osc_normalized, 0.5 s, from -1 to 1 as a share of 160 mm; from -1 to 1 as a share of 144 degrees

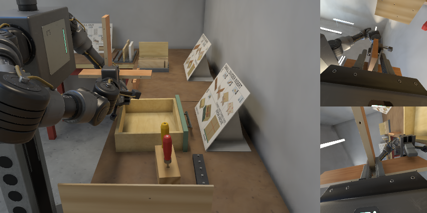R 363 -97 1173, 1 100 1, -1 1 -100, 12. L 335 -80 1067, 0 -94 34, 100 -1 -1, 40. Base. Camera 530 -995 1469, -1 91 -42, 100 2 0

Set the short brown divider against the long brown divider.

[-0.001, -0.021, -0.005, -0.007, 0.001, 0.000, 1.00, 0.003, 0.377, 0.042, 0.000, 0.000, 0.000, 0.28, 0.000, 0.000, 0.000]
